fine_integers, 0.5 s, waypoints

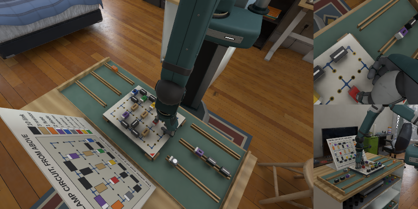R 521 -23 71, -9 -60 -80, 12 79 -60, 19, tips 14 42 124, 23 75 99, 5 76 103. Base. Camera 785 68 599, -53 -20 -83, -43 90 5
52139,-2347,7107,-2145,-29258,9791,1851,1450,4206,12356,2325,7500,9877,509,7613,10350,0,0,0

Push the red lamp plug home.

52078,-2455,6667,-2135,-29245,9790,621,1622,4391,12263,2315,7456,9888,509,7580,10347,-1,0,1
